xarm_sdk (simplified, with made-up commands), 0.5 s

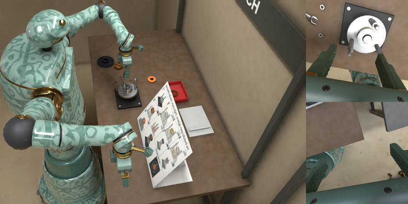R 330 -465 319, 0 0 -100, 0 -100 0, 110. L 376 205 194, 0 0 -100, 9 -100 0, 69. Base. Camera 322 -1011 1290, 12 66 -74, 99 -12 5
right.set_servo_cartesian([329.8, -465.4, 318.9, 179.9, -0.3, 0.1])
right.set_gripper_position(850)
left.set_servo_cartesian([375.7, 205.0, 194.0, -179.9, 0.1, 5.2])
left.set_gripper_position(534)
base.move(0.0, 0.0, 0.0)

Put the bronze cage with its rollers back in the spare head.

right.set_servo_cartesian([329.8, -464.9, 319.3, 179.9, -0.3, 0.1])
left.set_servo_cartesian([357.1, 323.3, 177.9, -180.0, 0.2, 5.2])
left.set_gripper_position(549)
base.move(0.0, -0.2, 0.0)
